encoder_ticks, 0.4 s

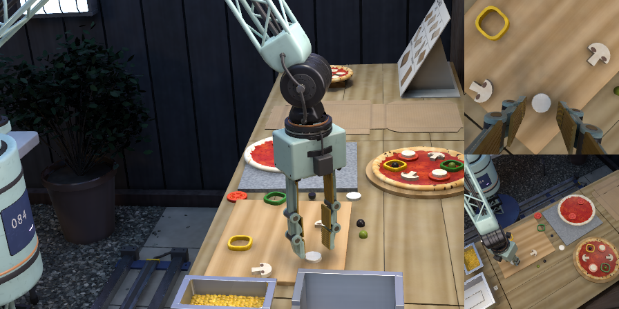R joints 5 50 100 0 30 49, 827 -69 58, 0 0 -100, 82 58 0, 54. Torso joints 164. Camera 973 -1309 780, -22 90 -39, 98 20 -8
2106,2612,3187,2053,2393,2610,54,164

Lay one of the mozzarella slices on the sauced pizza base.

2103,2620,3195,2051,2376,2615,54,164
